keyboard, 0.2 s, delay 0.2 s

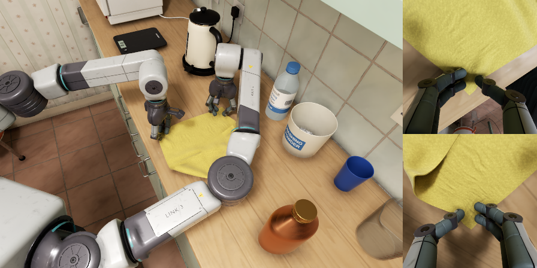R 91 683 640, 0 100 1, -95 0 31, 16, tips 0 -17 145, 12 15 147, -12 15 146. L -113 683 534, 0 100 0, -31 0 -95, 13, tips 0 17 145, 12 -14 146, -12 -13 146. Camera 700, 3 79 62, 100 -3 0

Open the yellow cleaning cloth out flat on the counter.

R> a1 x14 thumb 0 2 0 index 0 -3 0 middle 0 -3 0 L> d1 x13 thumb 0 -4 0 index 0 4 0 middle 0 5 0
